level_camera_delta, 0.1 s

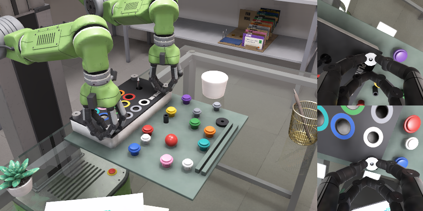R -147 481 616, 0 100 0, 97 0 -25, 11, tips 19 -10 146, 18 17 146, -18 -2 143, -18 -7 148. L 8 483 839, 0 100 0, 99 0 -15, 11, tips 19 14 145, 18 -13 145, -18 -4 145, -18 3 146. Base. Camera 551, -1 55 84, 100 2 0

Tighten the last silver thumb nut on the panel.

R494502505501544501489t499517492i500473487m500483490r500529483 L495501502500544500489t500484494i500523489m500525485r500474484 B500500500
